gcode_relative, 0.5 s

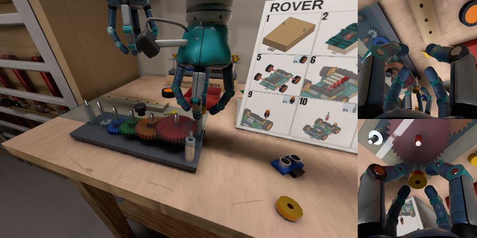R 370 99 84, -1 -1 -100, 99 15 -1, 35, tips 0 -24 124, 24 0 123, 0 25 124, -24 0 123. L 426 284 173, 0 0 -100, 86 50 0, 36, tips 0 25 123, 24 0 123, 0 -25 123, -25 0 123. Base. Head 26 33. Camera 157 39 198, 75 37 -55, 44 -90 0

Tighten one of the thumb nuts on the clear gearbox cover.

T1 G91 G1 X0.4 Y-1.0 Z-0.1 A0.6 B0.5 C55.9 S35.1
